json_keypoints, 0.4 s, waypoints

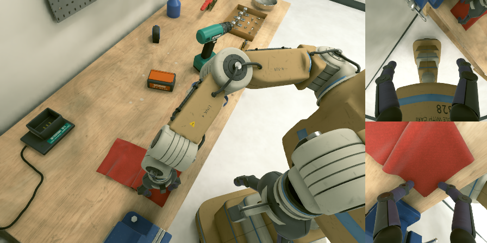R 490 -168 20, 0 0 -100, -100 0 0, 51, tips 0 -34 146, 0 34 146. L 347 5 277, 0 0 -100, 0 -100 0, 126, tips 0 75 146, 0 -74 147. Camera 536 38 709, -22 -52 -82, -96 27 9
{"right": {"points": [489.4, -167.9, 140.5, 525.4, -167.8, 20.5, 454.0, -168.0, 20.4], "thumb": [0.0, -34.3, 146.0], "index": [0.0, 33.7, 146.4]}, "left": {"points": [347.0, 4.8, 396.9, 346.9, -68.1, 276.9, 346.9, 78.0, 277.0], "thumb": [0.0, 74.6, 146.0], "index": [0.0, -74.1, 146.5]}}

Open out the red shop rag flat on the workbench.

{"right": {"points": [488.8, -168.0, 135.5, 525.4, -167.8, 15.7, 453.6, -167.2, 15.3], "thumb": [0.0, -34.5, 146.1], "index": [0.0, 34.1, 146.4]}, "left": {"points": [346.9, 4.9, 396.9, 346.8, -68.1, 276.9, 346.9, 78.0, 276.9]}}
